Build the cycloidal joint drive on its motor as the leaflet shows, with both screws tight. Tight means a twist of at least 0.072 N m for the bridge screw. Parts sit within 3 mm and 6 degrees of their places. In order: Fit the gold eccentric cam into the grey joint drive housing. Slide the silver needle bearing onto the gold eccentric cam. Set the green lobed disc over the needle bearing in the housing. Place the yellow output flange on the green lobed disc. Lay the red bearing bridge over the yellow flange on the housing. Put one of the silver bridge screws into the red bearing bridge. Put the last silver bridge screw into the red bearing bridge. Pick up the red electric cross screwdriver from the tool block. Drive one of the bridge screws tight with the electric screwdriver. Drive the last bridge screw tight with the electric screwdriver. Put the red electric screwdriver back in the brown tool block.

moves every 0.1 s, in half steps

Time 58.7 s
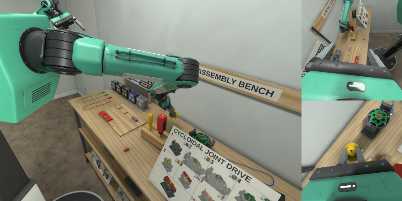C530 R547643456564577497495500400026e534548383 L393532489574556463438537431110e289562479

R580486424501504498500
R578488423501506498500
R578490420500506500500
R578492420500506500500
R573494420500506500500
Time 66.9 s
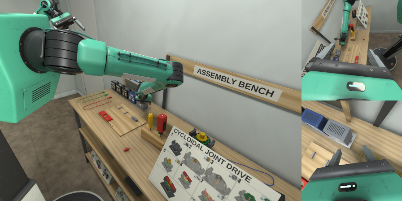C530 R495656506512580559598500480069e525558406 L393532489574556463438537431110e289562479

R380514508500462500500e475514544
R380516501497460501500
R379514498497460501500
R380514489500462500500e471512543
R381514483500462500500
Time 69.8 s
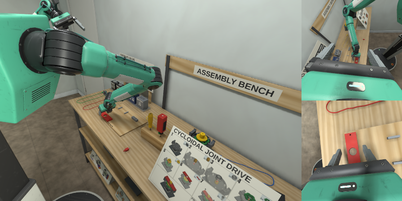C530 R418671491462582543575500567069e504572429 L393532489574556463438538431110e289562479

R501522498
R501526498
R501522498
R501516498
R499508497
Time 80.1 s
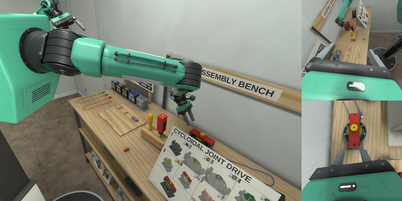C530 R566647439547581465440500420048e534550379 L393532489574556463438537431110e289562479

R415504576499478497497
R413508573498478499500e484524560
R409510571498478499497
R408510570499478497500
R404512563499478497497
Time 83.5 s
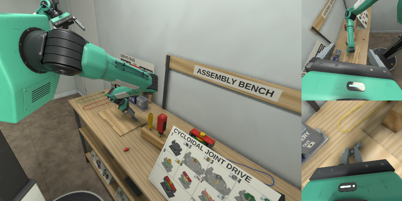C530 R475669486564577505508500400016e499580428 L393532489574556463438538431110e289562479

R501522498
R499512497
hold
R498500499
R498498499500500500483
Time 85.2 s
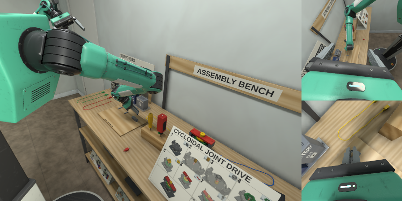C530 R483663484564577503504500400008e506576424 L392532489574556463438538431110e289562479

R603464464500516500500e556458458
R602468461500516500500
R600470458500516500500
R597470454500516500500
R598472450501516498500
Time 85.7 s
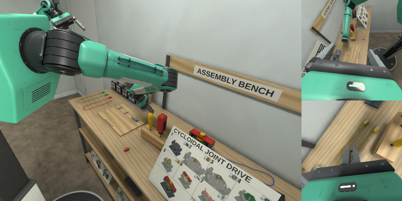C530 R512654473563577492488500401008e520566410 L393532489574556463438538431110e289562479

R596474449501516498500
R595474446498516499500
R594474443498516499500e530460451
R594474440500516500500
R590476438500516500500
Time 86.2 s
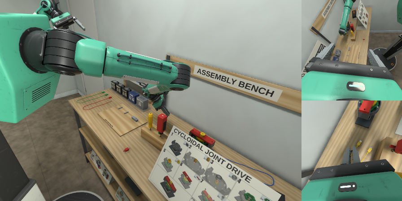C530 R538649459562577483473500404008e529556395 L393532489574556463438537431110e289562479

R589478436500516500500
R589478433501516498500
R587478432501514498500
R584480428500514500500
R581480426500516500500
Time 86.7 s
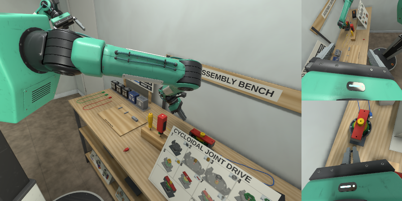C530 R562644441559577474460500408008e534549379 L393532489574556463438538431110e289562479

R580482424500516500500
R578484423500516500500
R579486418501516498500
R575488416501516498500
R569494415500516500500
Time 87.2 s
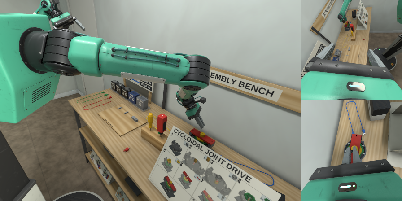C530 R583642420554577466447500415008e536542367 L393532489574556463438538431110e289562479

R565498417500514500500
R555510423500514500500
R544520435498512499500
R523530463
R506532485501502498500
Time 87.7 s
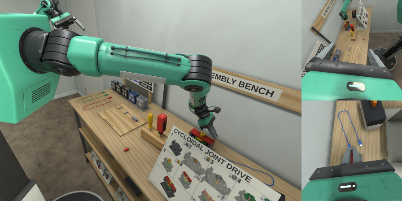C530 R594647405551577461439500421008e536541364 L393532489574556464438538431110e289562479

R498522496
R497508498
R497500498
hold
hold
R498498499
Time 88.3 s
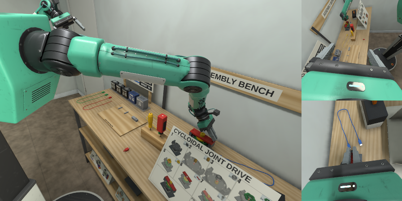C530 R594649405551577461439500421008e536543365 L393532489574556463438538431110e289562479

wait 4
R497496498
hold
R497496498
hold
hold
hold
R497498501
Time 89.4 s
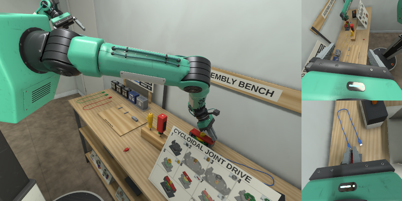C530 R594649405551576461439500421008e536543365 L393532489574556463438537431110e289562479

R496500502
R494502503
R494502503
R494504503
R495504504
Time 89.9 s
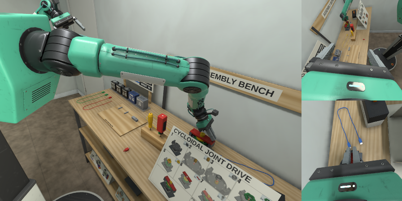C530 R593651406551576461439500421008e536544366 L393532489574556463438537431110e289562479

R495506504
R496506502
R497508498
R498508496
R497496498
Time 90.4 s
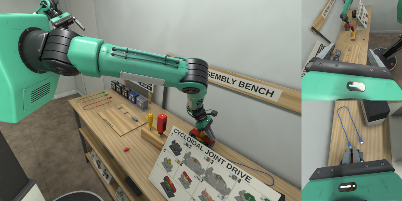C530 R593652407552576461439501421008e535545367 L392532489574556464438538431110e289562479

hold
hold
hold
hold
hold
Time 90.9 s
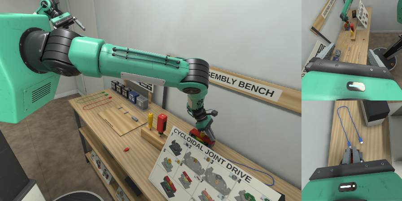C530 R593652407551577461439500421008e535545367 L393532489574556463438537431110e289562479

hold
R499496497
R499494497
R498494496
R498498496
R498504496
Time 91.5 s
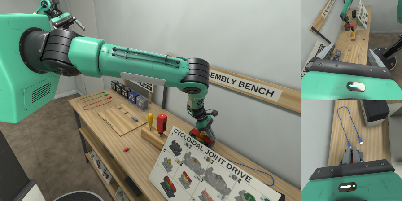C530 R593652407551577461439500421008e535545367 L393532489574556463438537431110e289562479

R497508498
R497508498
R498508496
R498508496
R497508498
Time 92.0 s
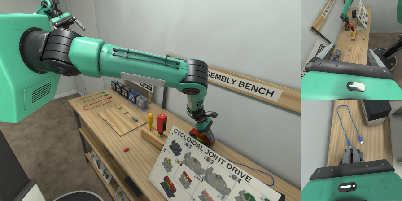C530 R593655407551577461439500421008e535546368 L393532489574556463438537431110e289562479

R497508498
R497494498
hold
hold
hold
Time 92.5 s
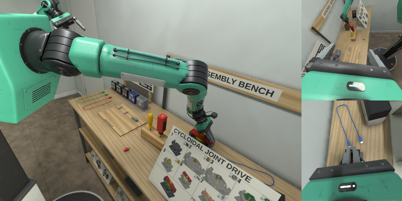C530 R593655407551577461439500421008e535546368 L393532489574556463438537431110e289562479

hold
hold
hold
R497492498
R497494498
hold
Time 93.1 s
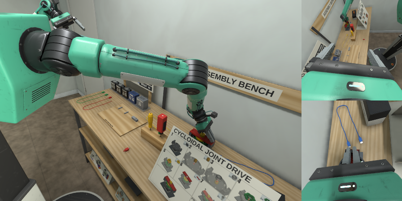C530 R593654407551576461439500421008e535546368 L393532489574556463438538431110e289562479

R497502498
R497506498
R497506498
R497496498
hold
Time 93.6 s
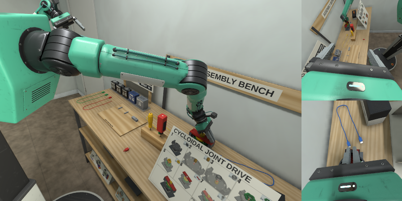C530 R593655407552576461439501421008e535547368 L393532489574556463438538431110e289562479

hold
hold
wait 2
R497498498500500500510
hold
hold
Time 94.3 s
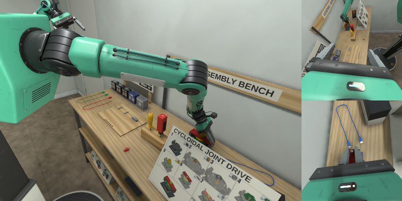C530 R593655407551576461439500421018e535546368 L393532489574556463438538431110e289562479

R497496498
hold
R498488499
R498478499
R489464512500498500500
R474456534500494500500
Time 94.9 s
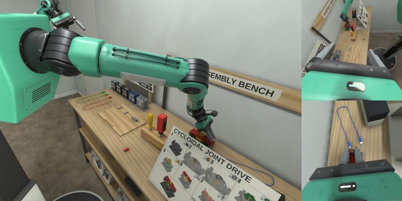C530 R592651407551576461439500420018e536544366 L393532489574556463438537431110e289562479

R455458555500490500500
R442468570500486500503
R431478581500484500500
R427484580500484500500
R423486576500484500500
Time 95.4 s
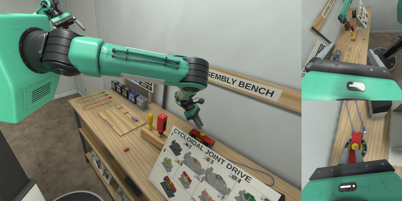C530 R577644426556577468450500413021e535545369 L393532489574556463438537431110e289562479

R419490574500486500504
R418492571500486500500
R417494570500484500500
R413496568500484500500e491522552
R411500564500484500505
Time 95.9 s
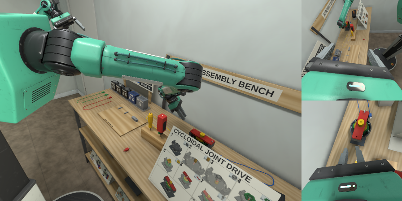C530 R556642445559577476463500407025e534550379 L393532489574556463438537431110e289562479

R410500562500484500500
R406504560500484500500
R406504557500486500500
R403506553500486500505
R404508551500484500500
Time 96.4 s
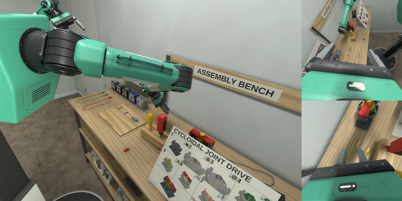C530 R532643461562577485476500403035e530557393 L393532489574556463438537431110e289562479

R402512548500484500500e471530564
R401516545500484500500
R400518542500484500500
R399522540500484500500
R400524535500486500500
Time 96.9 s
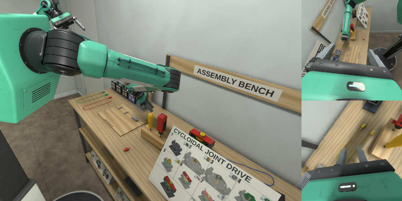C530 R506648473564577494491500400035e521566408 L393532489574556463438537431110e289562479

R402532532500486500500
R405540526500484500500e448538556
R416546519500486500500e450534548
R432548514500488500500
R455548507500490500500
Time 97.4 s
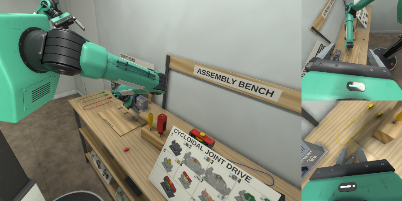C530 R484659480565576502503499400035e508576420 L393532489574556463438538431110e289562479

R476540502502492501500
R488526500501494503500
R496512500
R497504498
hold
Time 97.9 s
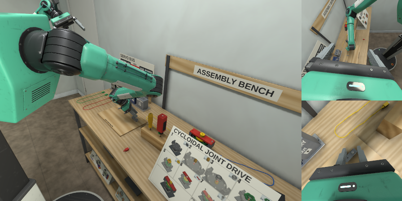C530 R480666480564577504507500400035e505579421 L393532489574556463438538431110e289562479

hold
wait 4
R501500498
hold
hold
hold
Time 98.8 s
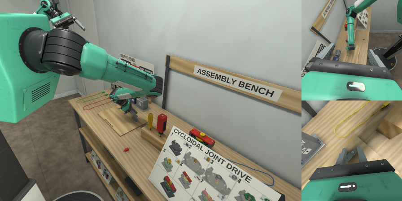C530 R480666480564577504508500400035e505580421 L393532489574556463438538431110e289562479

R499504497501500498492
R499512497501500498481
R497522498
R498524499
R498520499
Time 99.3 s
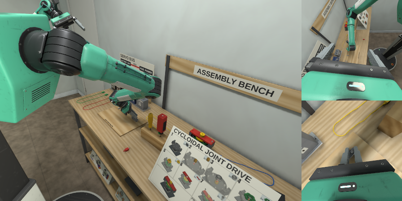C530 R480670480564577505507500400016e504582421 L393532489574556463438538431110e289562479

R498512499
hold
hold
R499498497500500500484
hold
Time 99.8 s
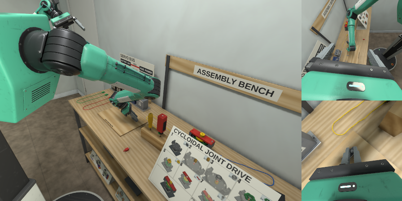C530 R480672480564577505508500400012e503583421 L393532489574556463438538431110e289562479

hold
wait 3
R501492498
R501486498
R499476497
R505466498500502500500
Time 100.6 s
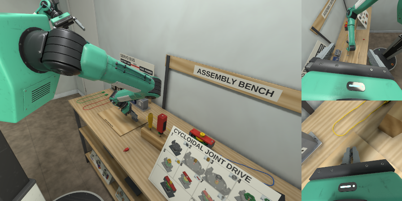C530 R480670480564577505508500400007e504582421 L393532489574556463438538431110e289562479

R537458496500512500500
R573458493500522500500
R596464485500528500500
R603468480500530500500e537468475
R603470473500530500500e536468472
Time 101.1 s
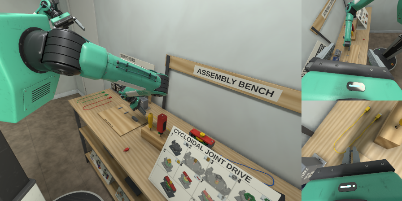C530 R499661478563577492488500401007e513574415 L393532489574556463438538431110e289562479

R600472469500530500500e533472470
R600474462500532500500
R597472458501532498500
R596474453501530498500
R593476449500530500500
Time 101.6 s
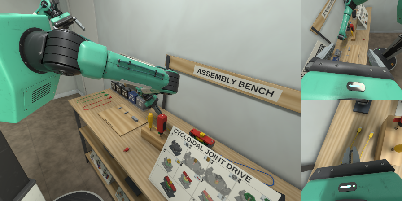C530 R525654469559577475461500408007e522567405 L393532489574556463438538431110e289562479

R592476444500530500500
R587476444500530500500
R586476438498530499500
R581478433498530499500
R577478429501530498500
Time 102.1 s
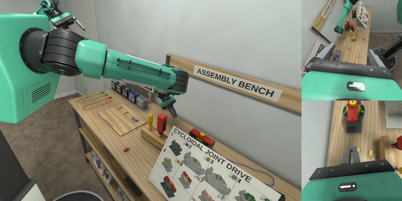C530 R549649454550577459437499422007e528561394 L393532489574556463438537431110e289562479

R577480424501530498500
R572482421500530500500e514474467
R566484420500530500500
R556488426500526500500
R544496435500522500500
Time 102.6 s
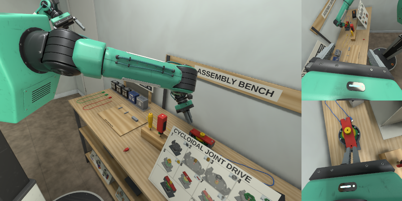C530 R568646434537577448419499442007e532555383 L393532489574556463438538431110e289562479

R525510456500514500500
R509522480
R500520496501502498500
R498510499
R497502498500500500500
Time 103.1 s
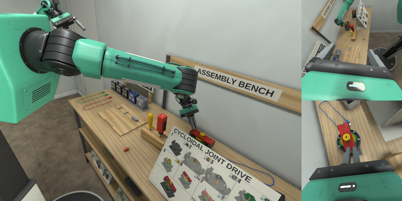C530 R572650428534577446415500447007e532556382 L393532489574556463438537431110e289562479

hold
hold
hold
hold
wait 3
R496496500
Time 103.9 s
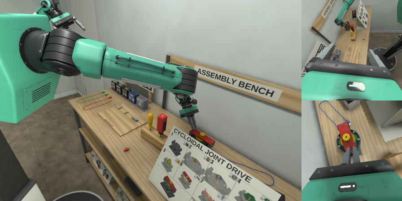C530 R572650428533577445415499447007e532556382 L393532489574556463438537431110e289562479

hold
hold
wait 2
R497498501
R498500503
R499500506
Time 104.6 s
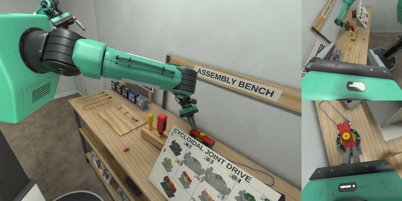C530 R571650429533577445415499447007e532556383 L393532489574556463438537431110e289562479

R497502505
R498504503
R497506501
R498508499
R497508498
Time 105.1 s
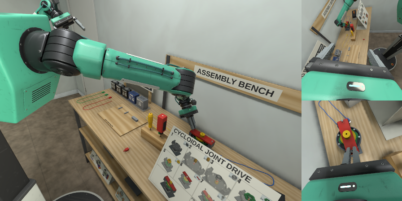C530 R571653430533577445415499447007e531558385 L393532489574556463438537431110e289562479

R497508498
R497508498
R498508499
R498508499
R497496498
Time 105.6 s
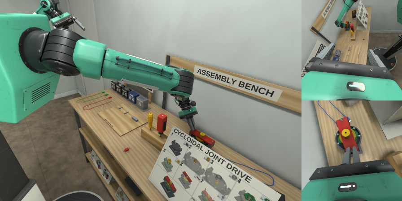C530 R571654430534577445415500447008e530559386 L393532489574556463438538431110e289562479

hold
hold
hold
hold
hold
R497496498500500500510
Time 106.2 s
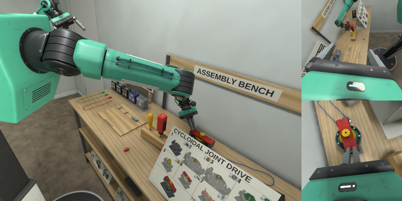C530 R571654430534577445415500447008e531559385 L393532489574556463438537431110e289562479

hold
hold
hold
R498496499
R498486499
R498474499500498500500
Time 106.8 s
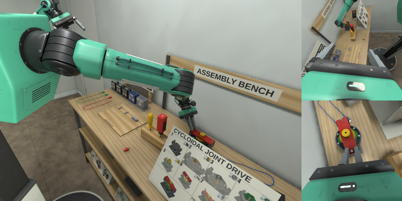C530 R571654430533577445415499447018e531559385 L393532489574556463438537431110e289562479

R498464499503490502500
R496460500507480504500
R495456502509472505500
R492454502509468508504
R487454502510464510500
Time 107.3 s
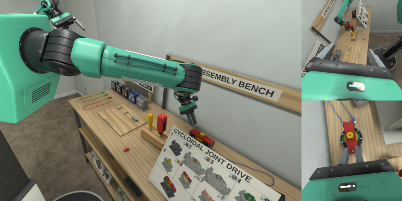C530 R571644431540581457427500432022e534550376 L393532489574556463438538431110e289562479

R482454499510464510507
R478456499508464509500
R475458500507464511507
R470462499507464511500
R469462498506464513507
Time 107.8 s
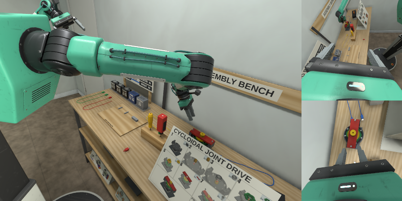C530 R565633431542588477453500412036e536538362 L393532489574556463438537431110e289562479

R465464496506464513500
R464466495505466512507
R460470493504466514500
R459470495504464514507
R457472494502464513500
